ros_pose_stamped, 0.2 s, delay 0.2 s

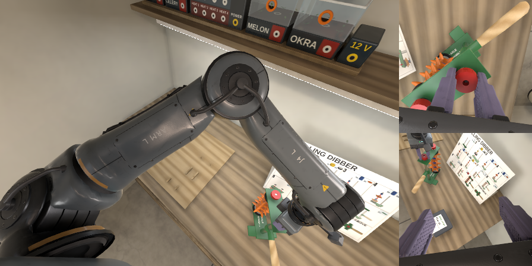R 542 -398 553, 30 66 -69, 94 -10 32, 94. L 483 6 230, 0 0 -100, -100 -9 0, 29. Base. Camera 200 63 840, 32 52 -79, 85 -53 0
right_pose: {position: {x: 0.5424, y: -0.3980, z: 0.5532}, orientation: {x: -0.641, y: -0.658, z: -0.372, w: 0.134}}
right_gripper: {position: 0.0940}
left_pose: {position: {x: 0.4835, y: 0.0064, z: 0.2300}, orientation: {x: 0.739, y: -0.674, z: 0.000, w: 0.001}}
left_gripper: {position: 0.0289}
base: {forward: 0.0000, left: 0.0000, turn_left: 0.000}

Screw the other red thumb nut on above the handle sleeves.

right_pose: {position: {x: 0.5421, y: -0.3979, z: 0.5531}, orientation: {x: -0.641, y: -0.658, z: -0.372, w: 0.134}}
left_pose: {position: {x: 0.4853, y: 0.0057, z: 0.2289}, orientation: {x: 0.387, y: -0.922, z: 0.000, w: 0.001}}
left_gripper: {position: 0.0178}
base: {forward: 0.0000, left: -0.0001, turn_left: 0.000}
